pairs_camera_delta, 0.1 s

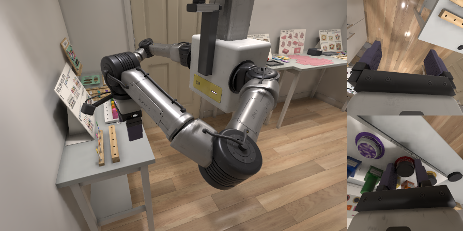R -319 -67 1156, 0 85 53, 90 23 -36, 41. L -130 31 543, 0 85 53, -47 -47 74, 94. Base. Camera 601, 0 -85 -53

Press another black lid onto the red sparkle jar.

R: position x=+1 y=+0 z=-1 rotation rx=+0.0 ry=-0.1 rz=+0.1 grip=+10 | L: position x=+0 y=+0 z=+0
